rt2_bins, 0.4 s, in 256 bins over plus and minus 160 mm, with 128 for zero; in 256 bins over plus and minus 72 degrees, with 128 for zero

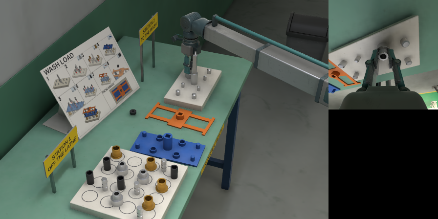R 866 -496 42, -1 0 -100, -42 -91 0, 25. Base. Camera 464 1264 1138, 23 -77 -59, -96 -28 0

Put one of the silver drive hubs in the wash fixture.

0 128 128 127 128 128 128 147 128 128 128
